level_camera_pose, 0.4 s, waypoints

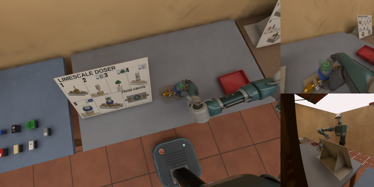R 207 755 240, -44 84 32, 58 0 81, 56, tips 15 12 125, 24 82 125, 6 82 125, -10 43 56, -22 42 51. Base. Camera 832, -1 96 27, 100 1 0
R552689310456584532558500581056t500500500i500500500m500500500r500500500l500500500 B500500500

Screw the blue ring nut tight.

R552689310456584532558500581074t500490500i500508500m500509500r500498505l500499505
